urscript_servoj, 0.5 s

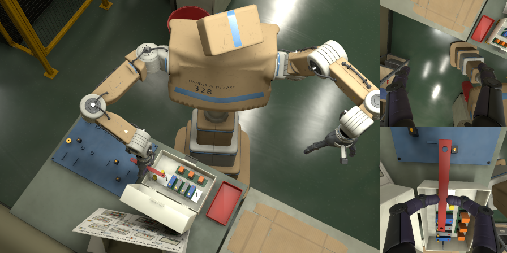R joints 94 42 -112 112 -71 -5 3, 343 -286 127, 0 0 -100, -91 40 0, 11, tips 0 -15 130, 0 12 130. L joints 155 3 141 69 85 76 -42, 379 374 517, 0 0 -100, 0 -100 0, 126, tips 0 75 146, 0 -74 147. Torso joints 650. Base. Camera 882 -37 1718, -43 -5 -90, -8 100 -1
servoj([1.6443, 0.7262, -1.9527, 1.9600, -1.2425, -0.0797, 0.0557]) # right
rq_move(232) # right
set_thumb([0.000, -0.015, 0.130]) # right
set_index([0.000, 0.012, 0.130]) # right
servoj([2.7009, 0.0460, 2.4671, 1.2114, 1.4809, 1.3313, -0.7310]) # left
rq_move(0) # left
set_thumb([0.000, 0.075, 0.146]) # left
set_index([0.000, -0.074, 0.147]) # left
set_torso([0.650])
set_base([0.000, 0.000, 0.0000])

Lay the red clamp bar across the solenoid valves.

servoj([1.6083, 0.2941, -1.8967, 1.6077, -1.2531, 0.0176, 0.1556]) # right
rq_move(255) # right
set_thumb([0.000, -0.011, 0.127]) # right
set_index([0.000, 0.004, 0.126]) # right
servoj([2.7045, 0.0472, 2.4685, 1.2133, 1.4820, 1.3338, -0.7297]) # left
set_base([0.000, 0.000, 0.0001])
